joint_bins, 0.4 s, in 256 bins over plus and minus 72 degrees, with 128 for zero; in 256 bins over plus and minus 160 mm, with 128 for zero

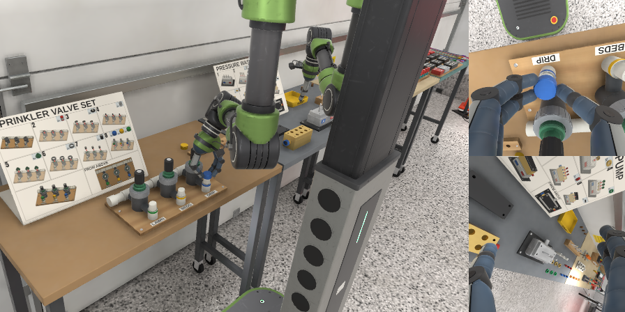R joints 41 -10 125 0 -110 0, 388 -486 261, 53 -46 -71, 53 -47 71, 126, tips 0 -75 146, 12 74 147, -12 74 147. L joints -37 -15 103 -33 -101 -71, 316 105 84, -3 -7 -100, 26 96 -7, 21, tips 0 19 144, 12 -19 146, -12 -19 146. Torso joints 843. Camera -433 893 792, 55 -67 -50, -73 -67 11

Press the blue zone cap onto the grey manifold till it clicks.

128 128 128 128 128 128 255 128 128 128 128 128 128 128 128 128 128 128 126 128 129 129 14 128 128 128 128 128 128 128 128 128 128
